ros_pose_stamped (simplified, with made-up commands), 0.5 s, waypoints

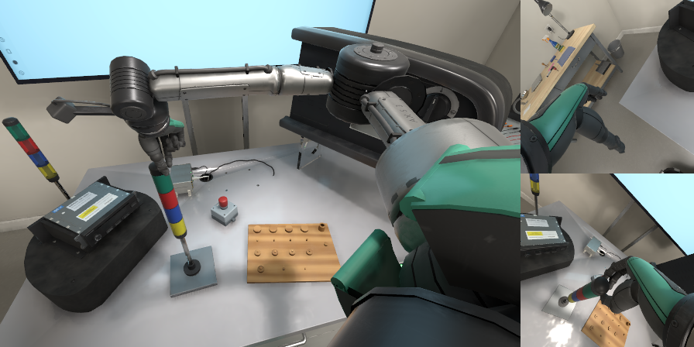R 508 -175 1188, -1 0 -100, 88 -48 -1, 17, tips 12 31 123, 24 69 126, 6 58 123, -10 42 57, -21 40 52. L 449 280 1018, -1 0 -100, -82 -57 1, 96, tips 15 12 123, 21 -106 124, 4 -106 125, -13 -107 122, -28 -104 102. Base. Head -42 38. Camera 68 -58 1487, 58 -53 -62, -67 -74 0
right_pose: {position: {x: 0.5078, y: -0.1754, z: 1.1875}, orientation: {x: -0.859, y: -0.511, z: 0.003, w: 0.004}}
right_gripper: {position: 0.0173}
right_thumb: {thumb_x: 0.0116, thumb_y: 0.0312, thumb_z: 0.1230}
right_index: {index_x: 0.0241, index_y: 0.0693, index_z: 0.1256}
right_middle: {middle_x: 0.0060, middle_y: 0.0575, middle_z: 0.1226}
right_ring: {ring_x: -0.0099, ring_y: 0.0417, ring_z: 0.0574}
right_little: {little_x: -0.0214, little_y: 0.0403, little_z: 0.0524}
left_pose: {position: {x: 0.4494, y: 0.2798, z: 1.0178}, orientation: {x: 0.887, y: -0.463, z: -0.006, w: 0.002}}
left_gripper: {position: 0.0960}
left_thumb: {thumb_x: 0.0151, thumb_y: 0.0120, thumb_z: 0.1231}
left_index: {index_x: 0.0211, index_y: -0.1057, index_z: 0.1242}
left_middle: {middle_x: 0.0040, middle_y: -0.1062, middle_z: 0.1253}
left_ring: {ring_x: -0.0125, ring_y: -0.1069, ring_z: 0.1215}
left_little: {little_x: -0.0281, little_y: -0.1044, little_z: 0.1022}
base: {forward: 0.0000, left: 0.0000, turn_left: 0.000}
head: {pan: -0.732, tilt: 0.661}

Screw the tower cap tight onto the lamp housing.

right_pose: {position: {x: 0.5073, y: -0.1742, z: 1.1889}, orientation: {x: -0.897, y: -0.441, z: 0.003, w: 0.001}}
right_gripper: {position: 0.0143}
right_thumb: {thumb_x: 0.0157, thumb_y: 0.0295, thumb_z: 0.1230}
right_index: {index_x: 0.0236, index_y: 0.0691, index_z: 0.1248}
right_middle: {middle_x: 0.0058, middle_y: 0.0693, middle_z: 0.1246}
right_ring: {ring_x: -0.0098, ring_y: 0.0394, ring_z: 0.0594}
right_little: {little_x: -0.0217, little_y: 0.0402, little_z: 0.0542}
left_pose: {position: {x: 0.4488, y: 0.2801, z: 1.0172}, orientation: {x: 0.886, y: -0.463, z: 0.000, w: -0.001}}
base: {forward: -0.0001, left: -0.0001, turn_left: 0.000}
head: {pan: -0.732, tilt: 0.658}
